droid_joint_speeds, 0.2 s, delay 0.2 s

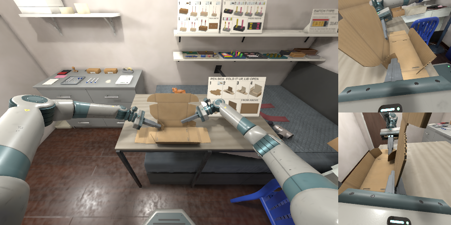R joints 51 30 -51 66 -65 75 -68, 675 -96 56, -10 88 -47, 98 0 -21, 3. L joints 84 37 -122 84 -4 35 -110, 636 72 44, 0 -86 -50, -100 0 0, 0. Torso joints 750. Base. Head 0 43. Camera 139 1 640, 73 0 -68, 0 -100 0

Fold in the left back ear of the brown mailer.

[0.00, 0.00, 0.00, 0.02, 0.00, -0.01, 0.01, 1.00, 0.14, 0.30, -0.08, 0.52, -0.09, -0.20, 0.03, 1.00, 0.000, 0.000, 0.000, 0.00, 0.00, 0.00]
